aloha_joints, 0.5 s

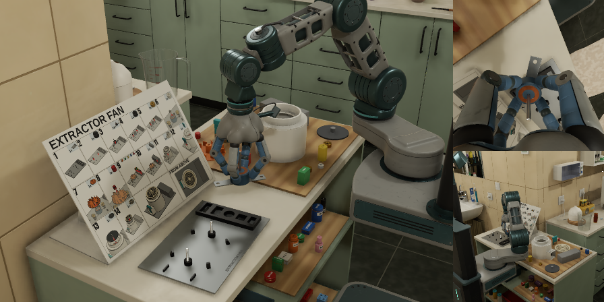R joints 34 -95 27 89 0 64 -43, 401 281 118, 0 0 -100, -24 97 0, 41, tips 0 -29 157, 30 0 157, 0 31 157, -31 0 157. Torso joints 521. Base. Camera -175 1286 797, 46 -75 -47, -86 -51 -1
[0.587, -1.662, 0.465, 1.551, 0.002, 1.124, -0.744, 0.26, 0.000, -0.029, 0.157, 0.030, 0.000, 0.157, 0.000, 0.031, 0.157, -0.031, 0.000, 0.157, 0.521, 0.000, 0.000, 0.000]

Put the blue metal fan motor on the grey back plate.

[0.413, -1.555, 0.561, 1.402, 0.007, 1.177, -0.993, 0.16, 0.000, -0.014, 0.151, 0.006, 0.000, 0.146, -0.001, 0.007, 0.146, -0.007, 0.000, 0.146, 0.521, 0.000, 0.000, 0.000]
